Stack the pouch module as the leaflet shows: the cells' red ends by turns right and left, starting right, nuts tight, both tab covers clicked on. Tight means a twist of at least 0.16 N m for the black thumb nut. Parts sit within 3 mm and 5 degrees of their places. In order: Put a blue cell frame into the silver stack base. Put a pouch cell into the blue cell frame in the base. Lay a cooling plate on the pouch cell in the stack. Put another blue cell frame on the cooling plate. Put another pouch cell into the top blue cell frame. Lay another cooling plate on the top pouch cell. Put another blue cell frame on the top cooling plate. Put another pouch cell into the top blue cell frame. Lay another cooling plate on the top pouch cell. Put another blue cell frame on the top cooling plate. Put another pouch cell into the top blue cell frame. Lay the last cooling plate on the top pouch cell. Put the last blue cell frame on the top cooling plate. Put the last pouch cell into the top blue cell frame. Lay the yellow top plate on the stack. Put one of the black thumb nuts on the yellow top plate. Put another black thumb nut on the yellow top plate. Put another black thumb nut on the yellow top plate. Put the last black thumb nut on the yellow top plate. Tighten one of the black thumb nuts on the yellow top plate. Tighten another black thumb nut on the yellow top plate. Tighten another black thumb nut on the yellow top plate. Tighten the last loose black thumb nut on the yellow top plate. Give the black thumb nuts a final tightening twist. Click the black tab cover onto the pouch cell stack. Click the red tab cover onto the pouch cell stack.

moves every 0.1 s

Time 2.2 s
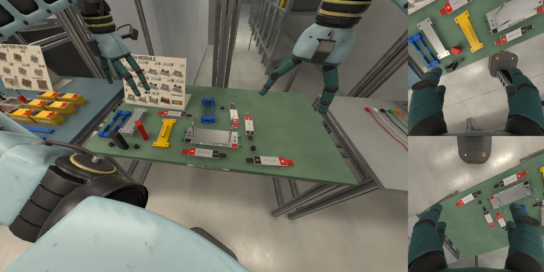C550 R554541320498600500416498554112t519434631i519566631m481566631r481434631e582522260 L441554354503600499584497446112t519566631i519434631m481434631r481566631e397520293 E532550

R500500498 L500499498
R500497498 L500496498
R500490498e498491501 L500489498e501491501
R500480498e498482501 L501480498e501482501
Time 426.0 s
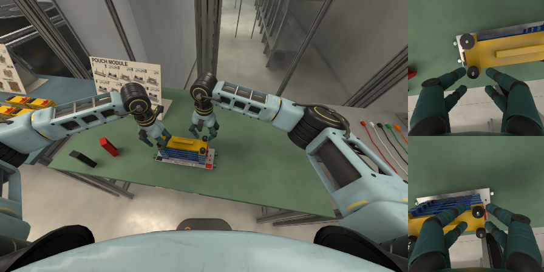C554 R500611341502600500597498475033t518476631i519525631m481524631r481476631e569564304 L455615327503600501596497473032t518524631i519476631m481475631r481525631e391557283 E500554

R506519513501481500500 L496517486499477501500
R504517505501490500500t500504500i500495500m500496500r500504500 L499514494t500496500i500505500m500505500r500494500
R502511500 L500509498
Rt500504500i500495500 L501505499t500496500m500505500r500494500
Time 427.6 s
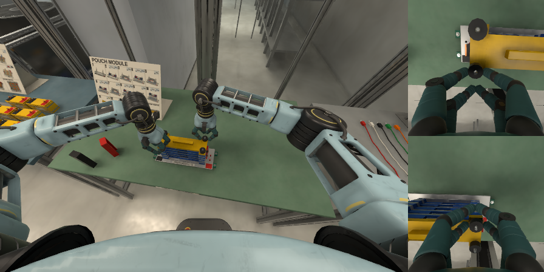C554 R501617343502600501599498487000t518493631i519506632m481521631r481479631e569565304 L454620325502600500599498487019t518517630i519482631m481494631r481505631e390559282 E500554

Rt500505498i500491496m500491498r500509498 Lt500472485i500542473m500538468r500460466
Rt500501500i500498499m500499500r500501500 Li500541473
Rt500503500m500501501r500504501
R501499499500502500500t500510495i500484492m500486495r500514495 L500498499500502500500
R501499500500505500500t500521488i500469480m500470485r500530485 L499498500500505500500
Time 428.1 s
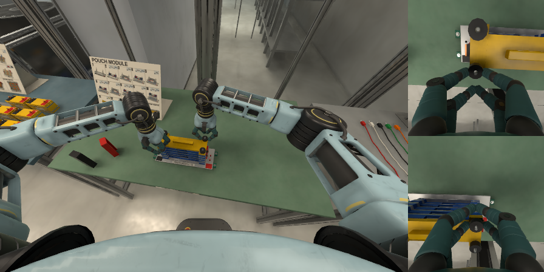C554 R501617343502600501599498487000t518494631i519506632m481519631r481482631e569565304 L454620325502600500599498487017t518516629i519483630m481495630r481504631e390559282 E500554

R503499500500511500500t500528480i500459466m500459473r500540473 L498499500500511500500
R503499499500518501500t500526481i500460466 L497499500500517500500
R504499499500522500500 L497499501500522500500
R504499499500525500500t501525482 L497499501500524500500
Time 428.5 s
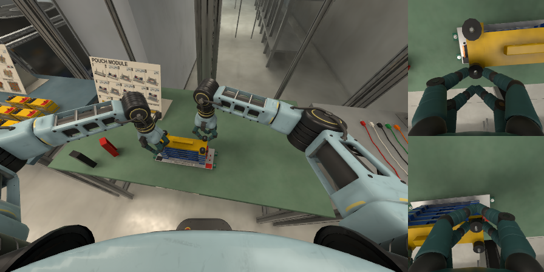C554 R502617343502600500596498471000t518496630i519505631m481517630r481484630e570566304 L453620325502600499596498471017t519516629i519483630m481495630r481504631e389559281 E500554

R505498498500526500500m500461474 L497499502500526499500
R504499498500526500500 L497499502500526499500
R504499497500523500500 L498499502501523499500
R503499498500518500500 L499499501501517500500e500496501
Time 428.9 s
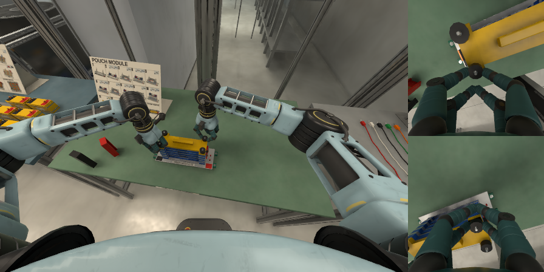C554 R504617343502600500584498446000t519496630i519505631m481517630r481484630e571567303 L452620325503600499584497446017t519516629i519483630m481495630r481504631e389559281 E500554

R501500499500500500500 L501499499500500500500
hold
hold
hold
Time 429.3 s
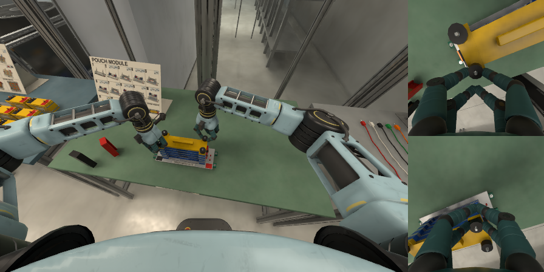C554 R504616343502600500585498447000t519496630i519505631m481517630r481484630e571567303 L452620325502600499584497445017t519516629i519483630m481495630r481504631e389558281 E500554

hold
R501499499
Rt500521486i500465472m500465479r500534479 L501499500500505500500
R501498499t500504495i500486489m500481491r500518491 L500498501501512500500
R501497499t500485501i500511499m500501500r500498500 L499498502501519500500
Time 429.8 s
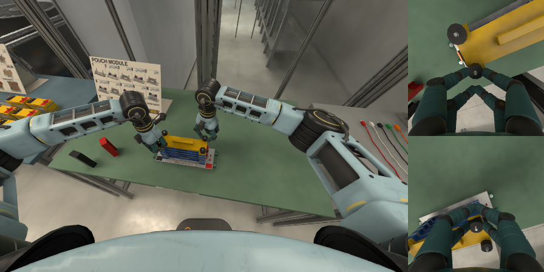C554 R504616343502600500585498447000t519495629i519505631m481518630r481483630e571567303 L452620325502600498581497442017t519516629i519483630m481495630r481504631e389558281 E500554

Rt500481502i500520501m500507501r500492501 L499498502501523500500
R501497499i500519502m500507501r500492501 L499498503500524500500
R501498499t500491501i500513501m500507500r500493501 L499498503500525500500
Rm500503500r500497500 L499498503500525500500
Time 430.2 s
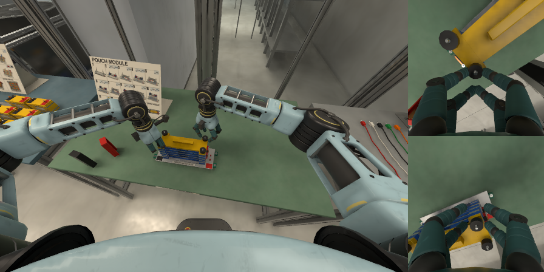C554 R504616343502600500584498446030t519477631i519522631m481524631r481476631e571566303 L451620326502600498564497423017t519516629i519483630m481495630r481504631e389558281 E500554

Rm500501500 L499498503500525499500
Rm500499500r500501500 L500498503500525499500
L500499503500525500500
L500499503501525500500
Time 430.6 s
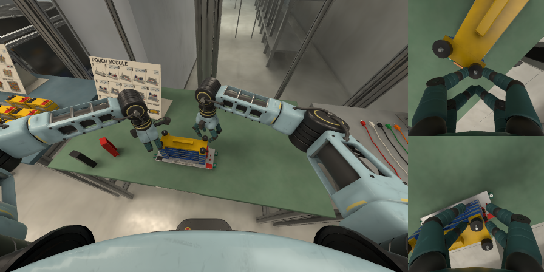C554 R504616343502600500584498446033t519475631i519525631m481525631r481475631e571566303 L451620327502600497541497409017t519516629i519483630m481495630r481504631e389557281 E500554

L500499503501525500500
L500499504500525500500
L500499504500525500500
L501498504500525500500
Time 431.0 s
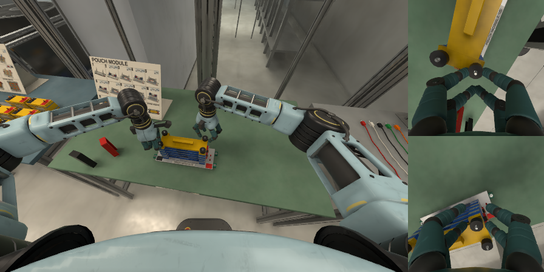C554 R504616343502600500584498446033t519475631i519525631m481525631r481476631e571566303 L450620328501600497515497401017t519516629i519483630m481495630r481504631e389557281 E500554

L501498504500525500500
L502498504500526500500
L502499504500526499500
L503499504500526499500
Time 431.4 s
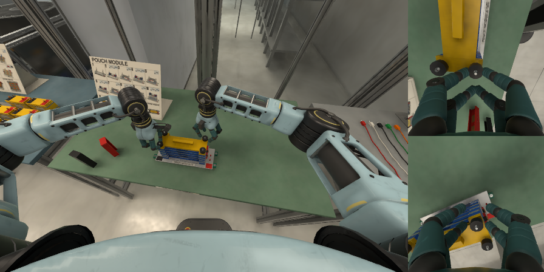C554 R504616343502600500584498446033t519475631i519525631m481525631r481476631e571566303 L450620329500600497487497401017t519516629i519483630m481495630r481504631e389557282 E500554

L503499503500525500500
L503499503500525500500
L503499503500525500500
L503499502500522500500
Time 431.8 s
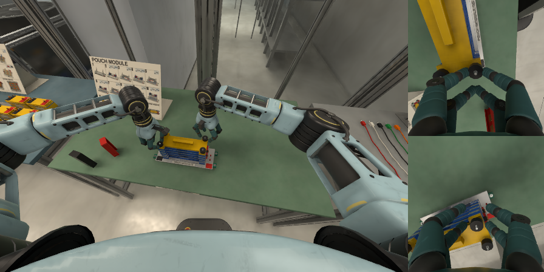C554 R504616343502600500584498446033t519475631i519525631m481525631r481476631e571566303 L450620330499600497461497408017t520516629i519483630m481495630r481504631e390557282 E500554

L503498501500518500500i501541472
L504498500500513500500
L505498499500511500500
L505498498500510500500t500475487i501540472
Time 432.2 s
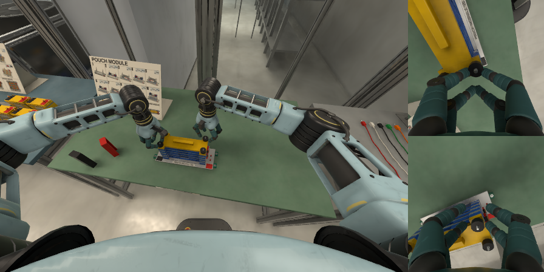C555 R504616343503600500584498446033t519475631i519525631m481525631r481476631e572566302 L450620330499600497447497415015t519515629i519484630m481495630r481504631e391557282 E500554

L505498498500509500500i501539473
L505498498500507499500i501539473
L505498497500505499500i501539473
Li501539473
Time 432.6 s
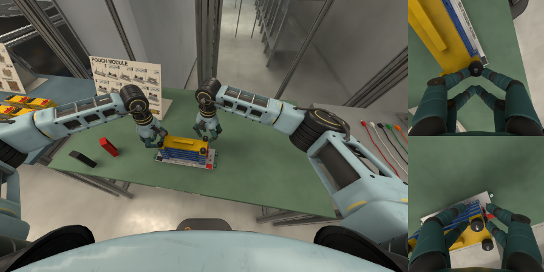C555 R504616343503600500584498446033t519475631i519525631m481525631r481476631e572566302 L450620330499600498441498420015t519515629i519484630m481495630r481504631e391557283 E500554

Li501539473
Li501539473
Li501539472
Li501539472
Li501539472
R503499498 Li501539473
R503499497 Li501539473
Li501539472
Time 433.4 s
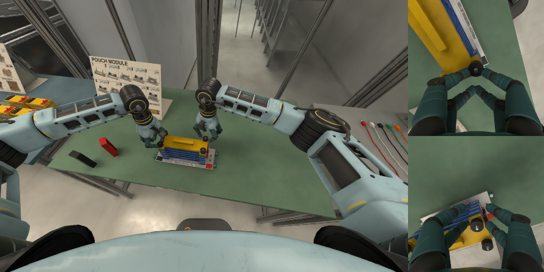C555 R504616343503600500584498446033t519475631i519525631m481525631r481476631e572566302 L450620330499600498440498420014t519515629i519484630m481495630r481504631e391557282 E500554

Li501539472
Li501539472
Li501539472
Li502539472
Lt500482492i501530483m500528480r500470479
Lt500495498i500509496m500509495r500490495
L505497496t500501500i500499500m500499500r500501500
Lt500503500i500497500m500497500r500503500
L504495497t500505500i500496500m500494500r500506500
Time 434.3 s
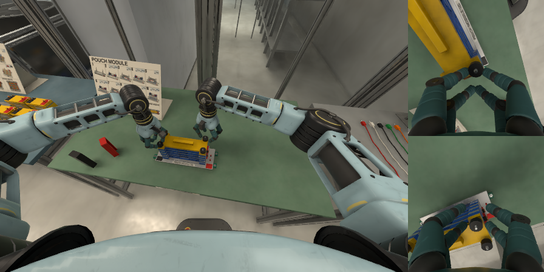C554 R504616343502600500584498446033t519475631i519525631m481525631r481476631e572566303 L450620330499600498440498420021t519518630i519481631m481492631r481506631e391557283 E500554

R502499499 L503489497499499500500t500511501i500491500m500485500r500518500
R501499499 L501484498500494500500t500512501i500491500m500485500
L500482496500479500500t500506501i500496500
L499484493500464500500t500497500i500501500
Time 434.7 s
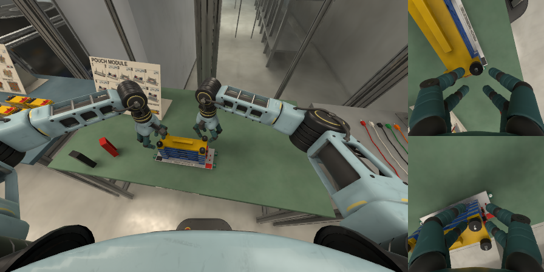C554 R504616343502600500584498446033t519475631i519525631m481525631r481476631e571566303 L450616330499600498446498416040t519529630i519473631m481478631r481522631e390556283 E500554

L499489490500451500500t500495500
L500496489500446500500
L500506490500449500500
L500514491499457500500e498503497
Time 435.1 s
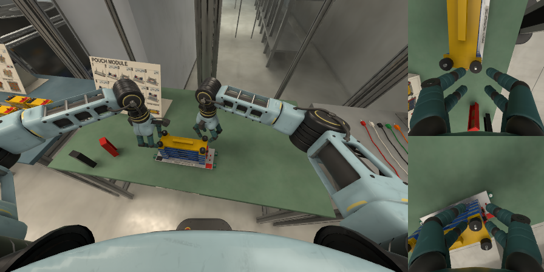C554 R504615343502600500584498446033t519475631i519525631m481525631r481476631e571566303 L451614328501600498498498400033t519525630i519475631m481476631r481524631e389556281 E500554

L499517494499471500500
L500515496t500496500i500504500m500504500r500494499
L500511498500494500500
Lt500496501i500504501m500504501r500495500
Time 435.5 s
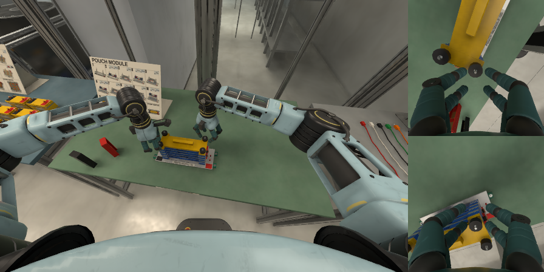C554 R504616343502600500584498446033t519475631i519525631m481525631r481476631e571567303 L450619327501600497524497403028t519522630i519478631m481478631r481521631e388557281 E500554

Lt500496500i500504500m500504500r500496500
Lt500496500i500505500m500505500r500496500
L501500499t500495500i500500499m500505500r500495500
Lt500501500m500505500r500496500
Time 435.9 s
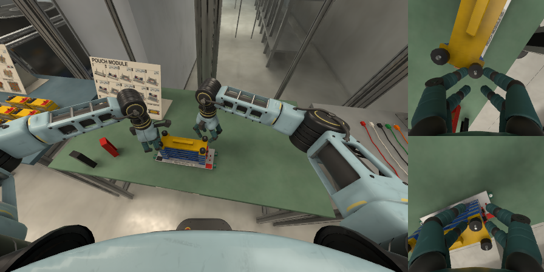C554 R504616343502600500584498446033t519475631i519525631m481525631r481476631e571567303 L450620327502600497524497403023t519518631i519479631m481483631r481516631e388558281 E500554

Lt500501500m500505500r500496500
Lm500505500r500496500
Li500499500m500505500r500496500
Lm500505500r500496500
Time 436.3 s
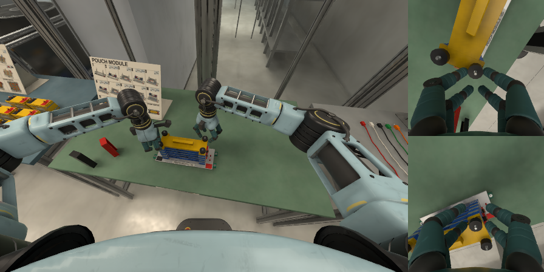C554 R504616343502600500584498446033t519475631i519525631m481525631r481476631e571566303 L450620327502600497524497403025t519519631i519478631m481489631r481511631e388558281 E500554

Lm500505500r500496500
Lm500505500r500496500
Lm500504500r500496500
Lt500494498i500509498m500509496r500492496
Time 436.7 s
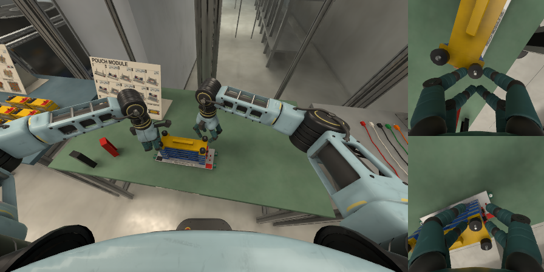C554 R504616343502600500584498446033t519475631i519525631m481525631r481476631e571566303 L450620327502600497524497403025t519519631i519478631m481493631r481508631e388558281 E500554

Lt500482493i500526490m500524485r500476486
Lt500473486i500539478m500536471r500464472
Lt500472484i500540475m500537468r500463469
L502499500501502500500m500537469
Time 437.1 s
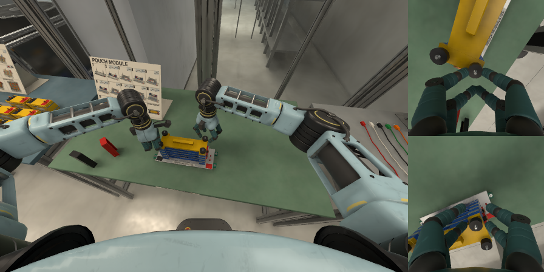C554 R504616343502600500584498446033t519475631i519525631m481525631r481476631e572566303 L450621327501600497524497403018t519516630i519482630m481496630r481505630e389558281 E500554

L502499501501505500500t500473486
L502499503500511500500t500474486
L502499504500517500500i500539475
L502499504500521500500
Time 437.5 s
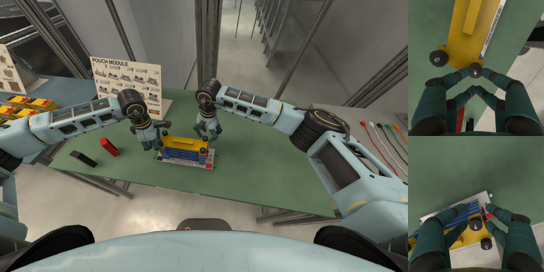C554 R504616343502600500584498446033t519475631i519525631m481525631r481476631e572567303 L450621328501600497514497401017t519516629i519482630m481496630r481505630e389558281 E500554

L503499504500524500500
L504499504500525500500
L504499504500525500500
L503499504500525500500
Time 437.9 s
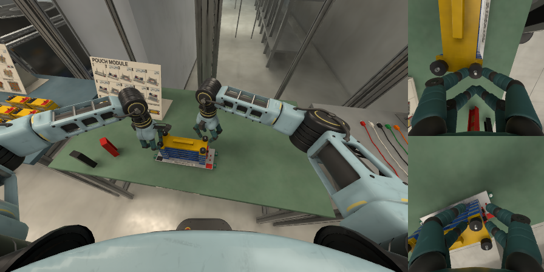C554 R504616343502600500584498446033t519475631i519525631m481525631r481476631e572567303 L450621329500600497488497401017t519516629i519482630m481496630r481505630e390558282 E500554

L503499504500525500500
L503499504500526500500
L503499503500526500500
L503499503500526500500
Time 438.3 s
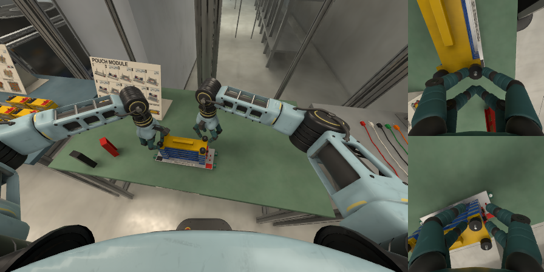C554 R504616343502600500584498446033t519475631i519525631m481525631r481476631e571567303 L450621330499600497461497408017t520516629i519482630m481496630r481505630e390558283 E500554

L503499503501526500500
L501499499500499500500
hold
hold
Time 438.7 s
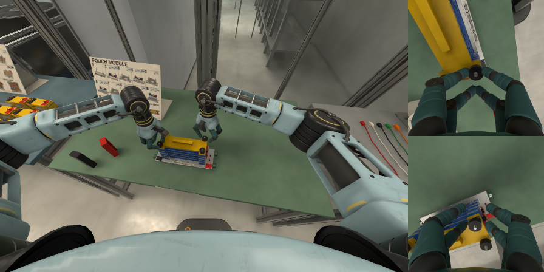C554 R504616343502600500584498446033t519475631i519525631m481525631r481476631e571566303 L450621330499600497453497412017t521516629i519482630m481496630r481505630e390558283 E500554

hold
hold
R501490499 Lt499476488i501536478m500534473r500466474
R503480499 L500498499t499489495i501518492m500517490r500483490
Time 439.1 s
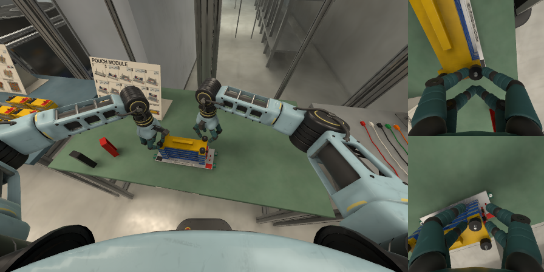C554 R504615343502600500584498446033t519475631i519525631m481525631r481476631e571566303 L450621330499600497456497410017t520516630i519482630m481496630r481505630e390558283 E500554

R508470498 Lt500501500i500499500m500499500r500501500
R515467497 L499495499t500502500i500497500m500497500r500503500
R525470496 L499486499500499500500t500504500i500496500m500496500r500504500
R533477495 L497477499500497500500t500501500i500499500m500497500r500504500
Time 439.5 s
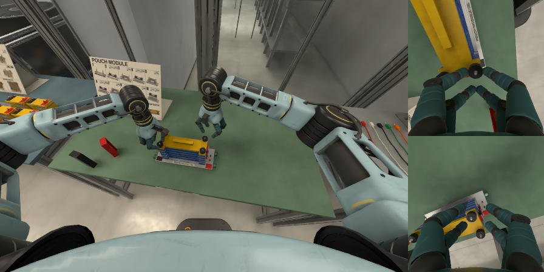C554 R508606342502600500584498446033t519475631i519525631m481525631r481476631e576562303 L450619329499600497456497410024t521519630i519479630m481492630r481508630e390557283 E500554

R537483496 L493473498500489500500t499505500i500495500m500491500r500510500
R538487496 L488475496500480500500t499517501i500483501m500475501r500524501
R538488496 L482482495500470500500t499517501m500474501r500525501
R539488496 L478491494500463500500t499511501i500490500m500480500
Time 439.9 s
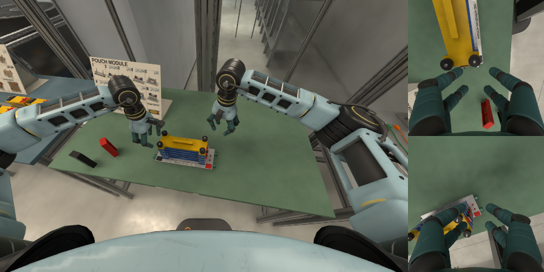C554 R520601341502600500584498446033t519475631i519525631m481525631r481476631e585561300 L447611329500600497474497404050t520533631i519467631m481473632r481527631e387555280 E500554

R540487494 L475497494500460500500
R541487493 L475500493500459500500
R541487495 L475501494500458501500
R540488497 L475501495499458501500m500499500
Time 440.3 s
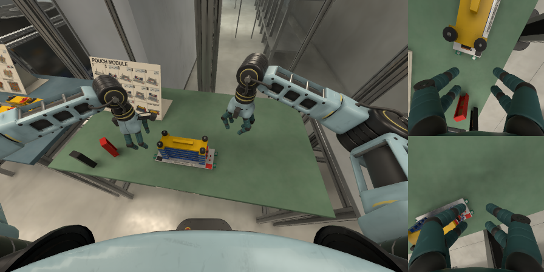C554 R533597340502600500584498446033t519475631i519525631m481525631r481476631e596559295 L439611328502600497519497402057t519537631i519464631m481464631r481536631e383554274 E500554

R539488498 L474500495499458501500r500501500
R539488498 L474500494500458500500
R540487497 L474500493500458500500
R542487496 L474501493500458500500
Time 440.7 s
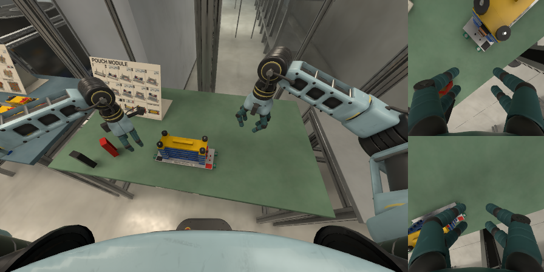C554 R546593340502600500584498446033t519475631i519525631m481525631r481476631e604557289 L430611327503600498563497422057t519537631i519463631m481463631r481537631e380554268 E500554

R542487495 L475501494500458501500
R542487496 L475500495500458501500
R540488496 L475500494500458501500
R538488495 L475501493500458500500
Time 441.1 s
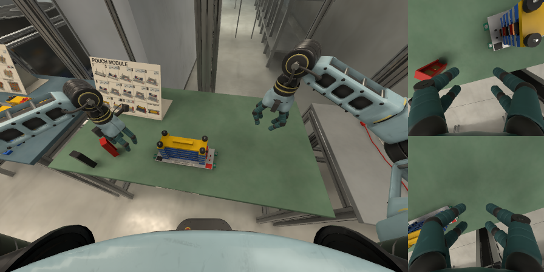C554 R559589339502600500584498446033t519475631i519525631m481525631r481476631e611555282 L421611327503600499592497460057t519537631i519463631m481463631r481537631e377553262 E500554

R538488495 L474501493500458500500
R538487495 L474500493500458500500
R540486496 L474499494500458501500
R541486497 L475499495500458501500
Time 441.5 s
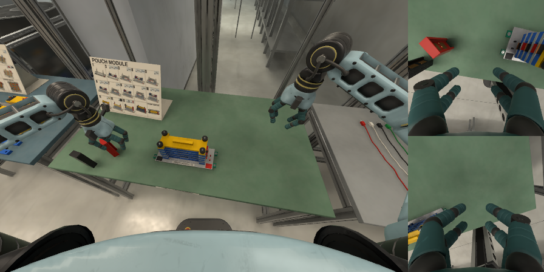C554 R572585338502600500584498446033t519475631i519525631m481525631r481476631e617553276 L412612325503600501600496507057t519537631i519463631m481463631r481537631e375552256 E500554

R542486497 L475500495500458501500
R541487498 L475501495500458500500
R540488497 L475500494500458500500
R538488497 L474500494500458500500
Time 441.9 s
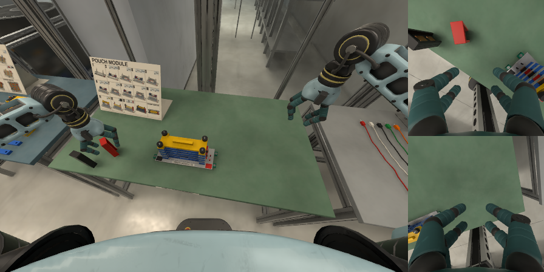C554 R585580337502600500584498446033t519475631i519525631m481525631r481476631e620551270 L403612324503600502585497552057t519537631i519463631m481463631r481537631e374551251 E500554

R539488496 L474500495500458501500
R540487496 L475500495500458501500
R542486496 L475500495500458501500
R544485496 L474501493500458500500
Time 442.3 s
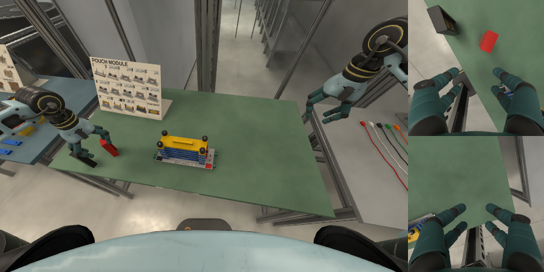C554 R598576336502600500584498446033t519475631i519525631m481525631r481476631e623550265 L394612322501600503551497586057t519537631i519463631m481463631r481537631e373550247 E500554

R541486496 L474502493500458500500
R535489497 L473502492500458500500
R523493498 L473502493500458501500
L473501495500458501500
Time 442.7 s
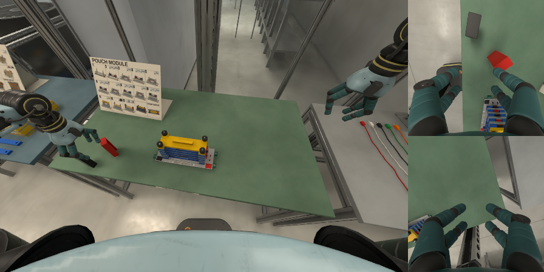C554 R610573336502600500584498446033t519475631i519525631m481525631r481476631e623548263 L385613320500600503506497600057t519537631i519463631m481463631r481537631e373548244 E500554

L473501496500458500500
L473500495500458500500
L473500494500458500500
R500499498 L474500493500458500500
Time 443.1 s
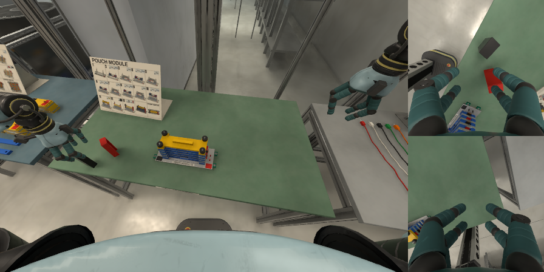C554 R611572336502600500584498446033t519475631i519525631m481525631r481476631e624548262 L376613318499600502459497591057t519537631i519463631m481463631r481537631e373548241 E500554

L475500493500458500500
Re501500501 L475499493500459501500e500502496
L474500493500459501500
L474501494500461500500
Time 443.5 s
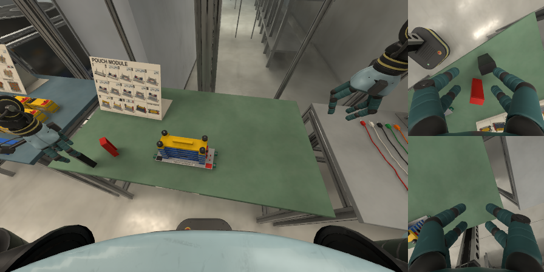C554 R611572336502600500584498446033t519475631i519525631m481525631r481476631e624548262 L368613315498600501422497562057t519537631i519463631m481463631r481537631e372547240 E500554

L478506495500467500500
L483510496500475500500
L490509497500484500500
hold
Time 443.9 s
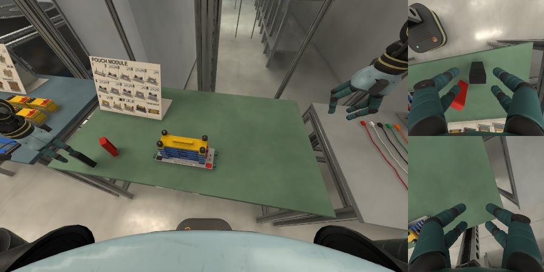C554 R611571336502600500584498446033t519475631i519525631m481525631r481476631e624547262 L362615314498600500406498534057t519537631i519463631m481463631r481537631e373547239 E500554

hold
hold
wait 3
R500500499
R499500500
